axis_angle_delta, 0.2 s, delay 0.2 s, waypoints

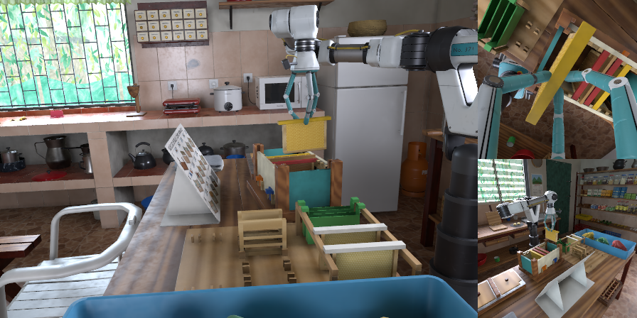R 417 -264 318, 0 0 -100, -23 -97 0, 19, tips 0 -16 200, 13 10 200, -13 10 199. Base. Camera 1018 672 496, -36 -90 -26, -92 38 -4

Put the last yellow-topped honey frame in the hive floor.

position: -2.4 -7.2 -3.2; rotation: -0.32 0.25 0.91 1.2; gripper: 0.4; thumb: 0.0 2.0 -0.7; index: -0.7 -1.4 -0.4; middle: 0.7 -1.4 -0.5
base: 0.0 0.0 0.0
